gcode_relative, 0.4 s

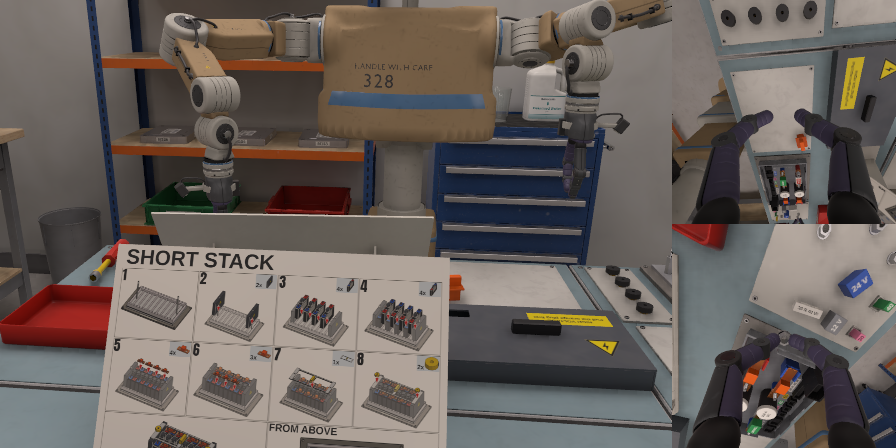R 389 -364 87, 0 -1 -100, -90 -44 0, 8, tips 0 -12 146, 0 12 146. L 347 331 226, 0 0 -100, 100 0 0, 24, tips 0 20 146, 0 -20 146. Base. Camera 1551 25 537, -94 -12 -32, -13 99 1

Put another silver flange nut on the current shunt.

T1 G91 G1 X-23.7 Y113.2 Z-0.2 A-0.2 B-0.2 C3.0 S0.0
T2 G91 G1 X0.3 Y0.3 Z-0.2 A0.0 B0.0 C0.0 S24.3
